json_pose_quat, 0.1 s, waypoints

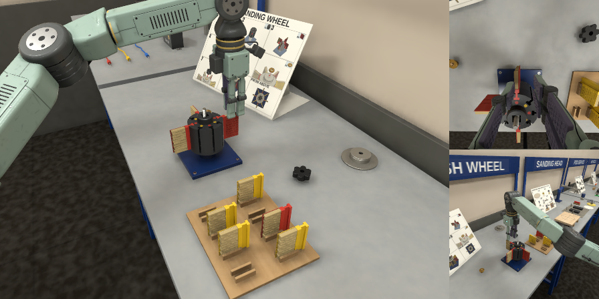R 816 163 997, 1 0 -100, 1 -100 0, 31. Base. Camera 500 -479 1396, 33 73 -60, 90 -43 -2
{"arm": {"position": [0.816, 0.163, 0.997], "rotation": [0.000, -1.000, -0.005, -0.004], "gripper": 0.031}, "base": [0.000, 0.000, 0.000]}

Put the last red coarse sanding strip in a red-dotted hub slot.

{"arm": {"position": [0.811, 0.136, 1.005], "rotation": [-0.003, -1.000, -0.007, 0.001], "gripper": 0.028}, "base": [-0.001, 0.000, 0.001]}
